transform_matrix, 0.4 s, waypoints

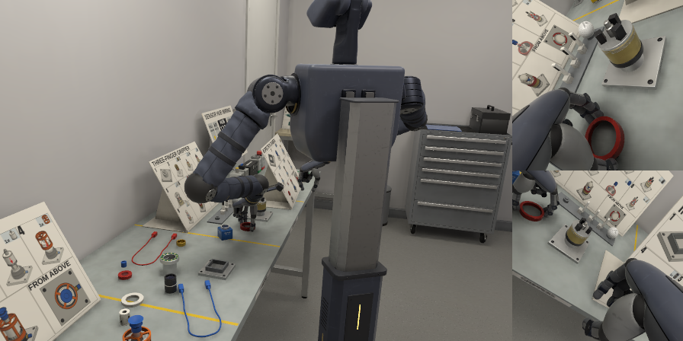R 432 -66 125, 1 0 -100, 53 85 1, 16, tips 15 25 124, 15 69 126, 7 43 74, -10 40 66, -21 39 60. L 351 210 16, 0 1 -100, -97 -25 0, 56, tips 15 -10 125, 24 -82 126, 7 -81 126, -10 -40 66, -21 -39 60. Base. Camera -1066 547 632, 93 -24 -26, -24 -97 2
right matrix: -0.850 0.528 0.007 0.432 0.528 0.850 0.001 -0.066 -0.005 0.005 -1.000 0.125; gripper: 0.016; thumb: 0.015 0.025 0.124; index: 0.015 0.069 0.126; middle: 0.007 0.043 0.074; ring: -0.010 0.040 0.066; little: -0.021 0.039 0.060
left matrix: 0.252 -0.968 -0.002 0.351 -0.968 -0.252 0.005 0.210 -0.006 0.001 -1.000 0.016; gripper: 0.056; thumb: 0.015 -0.010 0.125; index: 0.024 -0.082 0.126; middle: 0.007 -0.081 0.126; ring: -0.010 -0.040 0.066; little: -0.021 -0.039 0.060
base: 0.000 0.000 0.000

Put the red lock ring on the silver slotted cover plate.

right matrix: -0.850 0.527 0.007 0.432 0.527 0.850 0.005 -0.066 -0.003 0.008 -1.000 0.124; gripper: 0.015; thumb: 0.015 0.025 0.125; index: 0.015 0.068 0.125; middle: 0.007 0.044 0.074; little: -0.021 0.039 0.059
left gripper: 0.039; thumb: 0.016 -0.024 0.124; index: 0.023 -0.076 0.126; middle: 0.007 -0.076 0.125; ring: -0.010 -0.040 0.063; little: -0.020 -0.039 0.057
